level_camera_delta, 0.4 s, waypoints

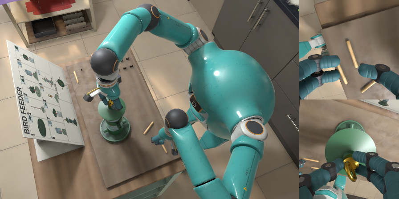R -82 759 384, 1 100 -1, -66 1 75, 13, tips 0 -16 144, 12 13 145, -12 15 146. L 134 934 302, 0 100 0, -100 0 -8, 24, tips 0 21 130, 12 -20 130, -12 -20 131. Base. Camera 1019, 6 88 47, 100 -7 0

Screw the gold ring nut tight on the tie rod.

R500504500500545499487t500522488i500485493m500482492 L501501500t500500500i500500500m500500500 B500500500
